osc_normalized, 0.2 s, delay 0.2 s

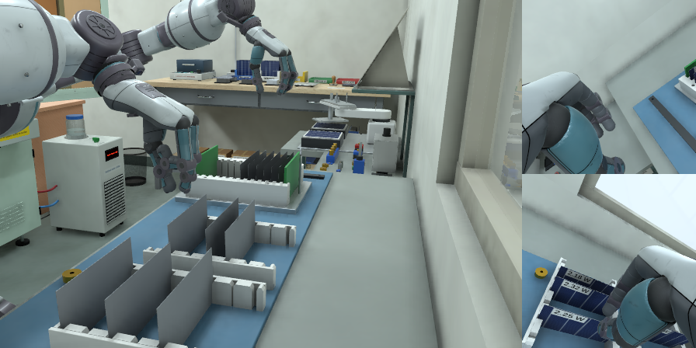R 691 -243 133, 12 -3 -99, 91 -39 12, 0, tips 21 44 153, 24 72 155, 9 54 93. L 799 390 225, -1 0 -100, -97 26 1, 41, tips 22 -27 153, 30 -89 155, 6 -88 155. Base. Camera 885 -949 351, -8 96 -27, 100 9 2

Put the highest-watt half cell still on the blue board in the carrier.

[-0.073, -0.290, 0.000, 0.004, 0.005, 0.002, 1.00, 0.000, 0.000, 0.000, 0.000, 0.000, 0.000, 0.000, 0.000, 0.000, 0.000, 0.000, 0.000, 0.000, 0.000, 0.000, 0.31, 0.000, 0.000, 0.000, 0.000, 0.000, 0.000, 0.000, 0.000, 0.000, 0.000, 0.000, 0.000]
